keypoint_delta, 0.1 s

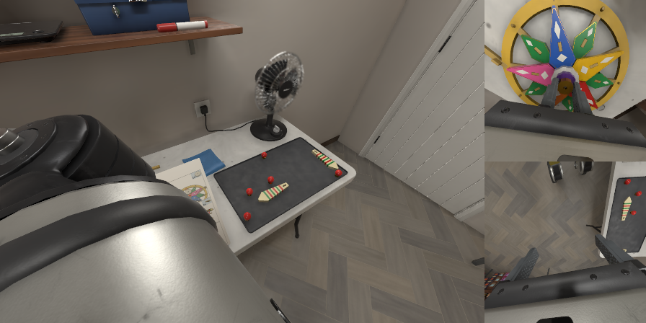R 338 129 57, 0 100 0, -66 0 75, 110. L -534 519 360, 0 100 0, -50 0 -87, 27. Base. Head 49 46. Camera 1330, 0 72 70, 100 0 0

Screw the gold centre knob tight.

R500500500 L500501500513500524487500477 B500500500 E500500
